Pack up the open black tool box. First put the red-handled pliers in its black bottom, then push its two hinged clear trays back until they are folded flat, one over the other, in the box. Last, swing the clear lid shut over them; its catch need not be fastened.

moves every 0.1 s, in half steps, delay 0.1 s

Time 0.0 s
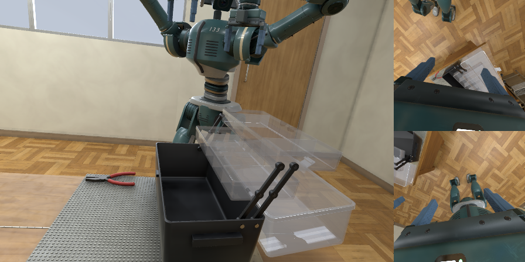C517 R478468511500600500423500563110e424430560 L536492466500600500578500437110e609439482

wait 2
L500500496500496502500
L500498490502490506500
L498498486506484510500
L498498480508478514500
L500498472510470518500
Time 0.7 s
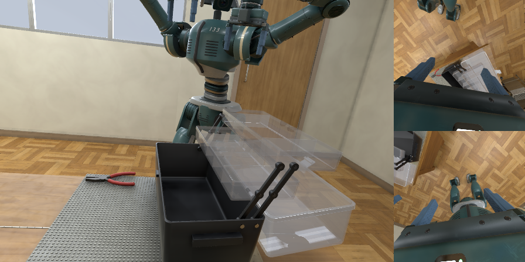C517 R478468511500600499423500563110e424430560 L536492464496600502582505443110e611442482

L499498466512466520500
L499500462516462522500e522540496
L497504458520456524500e522548494
L495508452524452526500
L495514446528452526500
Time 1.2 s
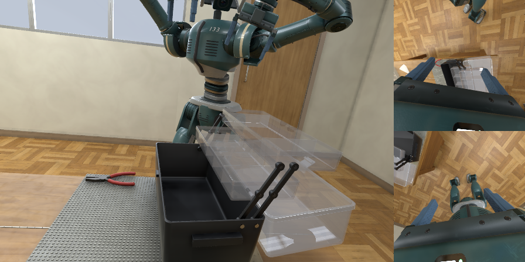C517 R478468511500600499423501563110e423430560 L535492455474596511593528475110e616453480

L491522444532450525500e510572480
L485530442536448523500e504584474
L479538442542450521500e491582468
L469546444548452517500e481576464
L457554447550456515500e471578460
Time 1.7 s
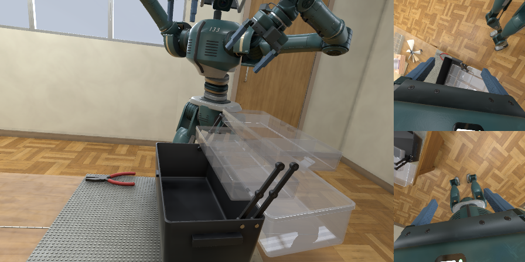C517 R478469511500600499423501563110e423431560 L531500438443579523580547538110e618473474

L443560451554458509500e459576457
L431564457554462505500e447566455
L415564465554466499500e435556453
L406568474554470491500e425546453
L398566482550474485500e415536453
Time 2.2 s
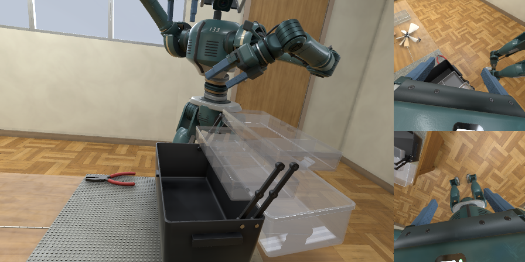C517 R478468511500600499423500563110e424431560 L516515427429562535558522578110e605493462

L392562490546476481500e409524455
L388558496540478475500e403510460
L390550500534480469500e397498464
L394544502525480466500e395486470
L400536500517478464500e400474478
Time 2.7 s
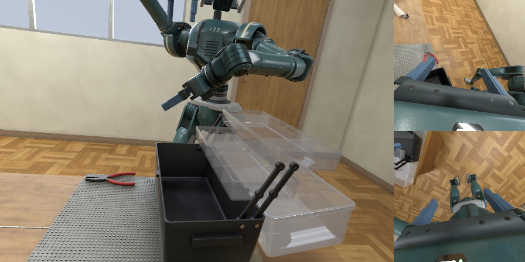C517 R478468511500600500423500563110e424431560 L486532425433559545539476589110e578498450

L408526495509478464500e400462484
L418518491503478464500e402460492
L428510489495478466500e410454497
L438506489489482468500e416452505
L448500487486484472500e422450509
